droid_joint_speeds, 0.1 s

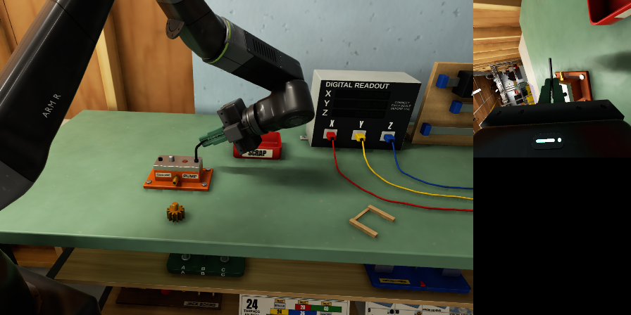R joints 33 51 65 48 102 -40, 524 -161 90, -1 87 -50, 0 -50 -87, 4. Torso joints 439. Camera -69 -455 415, 82 30 -49, 35 -94 2

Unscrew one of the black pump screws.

[0.00, -0.05, -0.01, 0.01, 0.04, 0.04, 1.00, 0.001]
